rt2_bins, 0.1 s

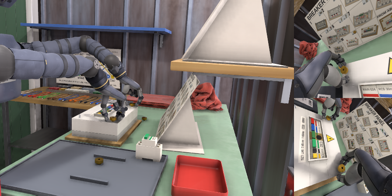R 572 -34 923, 0 0 -100, 74 67 0, 34, tips 15 22 124, 24 71 125, 7 71 125, -10 42 63, -22 40 57. L 606 238 922, -1 1 -100, -98 -20 1, 33, tips 15 -22 124, 24 -71 125, 6 -71 125, -10 -41 64, -21 -39 58. Base. Camera 774 -968 1192, -8 98 -19, 99 9 5

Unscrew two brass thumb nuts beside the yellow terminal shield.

0 128 129 128 129 128 100 165 128 128 128 128 128 128 128 128 128 128 128 128 128 128 128 128 128 128 128 128 101 165 128 128 128 128 128 128 128 128 128 128 128 128 128 128 128 128 128 128
